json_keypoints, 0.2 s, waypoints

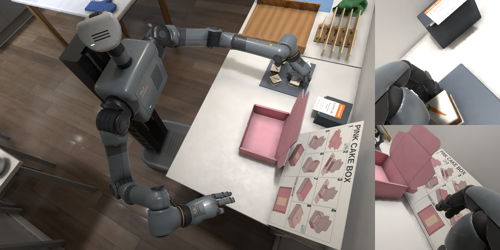R 511 -377 987, 28 19 -94, 77 53 34, 96, tips 16 -13 122, 29 106 124, 6 107 125, -13 40 67. L 739 339 828, 0 0 -100, -97 25 0, 44, tips 17 -17 123, 26 -77 125, 6 -78 124, -13 -41 58. Base. Camera 563 -433 1768, -28 37 -89, 93 32 -17
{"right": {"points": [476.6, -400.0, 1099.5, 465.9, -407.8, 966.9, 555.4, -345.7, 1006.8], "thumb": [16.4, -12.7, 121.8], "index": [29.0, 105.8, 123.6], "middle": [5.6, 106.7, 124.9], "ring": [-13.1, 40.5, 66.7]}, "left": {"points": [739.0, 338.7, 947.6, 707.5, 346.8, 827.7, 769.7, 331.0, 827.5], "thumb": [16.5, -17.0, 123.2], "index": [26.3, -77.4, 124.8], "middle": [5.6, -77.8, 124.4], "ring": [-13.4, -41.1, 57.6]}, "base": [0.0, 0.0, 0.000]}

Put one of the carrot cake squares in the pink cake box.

{"right": {"points": [476.5, -400.0, 1099.6, 465.8, -407.8, 967.0, 555.3, -345.7, 1006.8], "thumb": [16.5, -13.0, 122.3], "index": [28.9, 105.7, 123.7], "middle": [5.6, 107.0, 124.8], "ring": [-13.1, 40.5, 66.6]}, "left": {"points": [735.5, 332.7, 982.3, 711.7, 340.3, 862.4, 758.8, 325.4, 862.3], "thumb": [17.4, -23.4, 122.9], "index": [26.4, -73.3, 124.4], "middle": [5.6, -73.8, 123.5], "ring": [-13.2, -41.2, 57.3]}, "base": [0.1, 0.0, 0.000]}
